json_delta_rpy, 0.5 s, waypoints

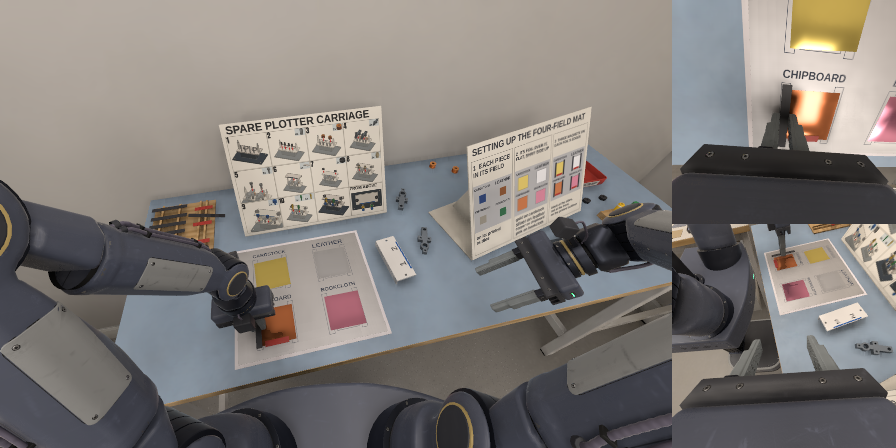R 295 -306 170, -1 73 -68, 100 0 -1, 65. L 306 156 23, 1 -6 -100, 17 -98 6, 12. Base. Head -3 50. Camera 49 -5 664, 64 -3 -77, -5 -100 0

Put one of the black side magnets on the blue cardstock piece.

{"right": {"position": {"x": -0.2, "y": 0.0, "z": 0.1}}, "left": {"position": {"x": -0.2, "y": 0.4, "z": -6.8}, "grip": 0.08}, "base": {"forward": 0.1, "left": 0.1, "turn_left": 0.0}}
